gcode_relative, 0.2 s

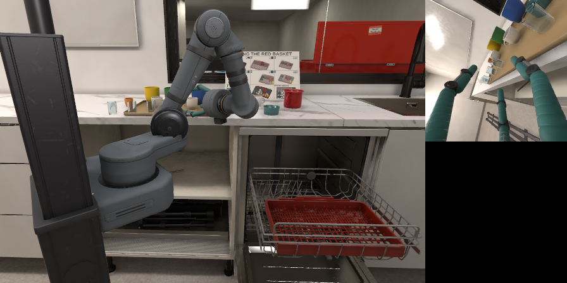R 404 245 772, -4 99 -12, 92 -1 -39, 91. Base. Camera -113 -624 958, 55 77 -33, 81 -58 0

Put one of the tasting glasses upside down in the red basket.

G91 G1 X-1.3 Y50.5 Z20.9 A1.0 B4.2 C1.2 S90.6
